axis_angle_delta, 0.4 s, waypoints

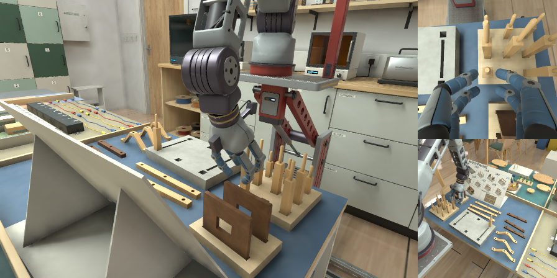R 668 194 89, -44 2 -90, 4 100 0, 30, tips 18 -23 147, 18 23 146, -18 23 147, -18 -23 147. Base. Camera 1093 470 356, -70 -62 -36, -67 74 3

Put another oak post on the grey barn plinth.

position: 0.0 0.0 0.0; gripper: 1.6; thumb: 0.0 0.9 0.0; index: 0.0 -0.8 0.0; middle: 0.0 -0.9 0.0; ring: 0.0 0.9 0.0
base: 0.0 0.0 0.0
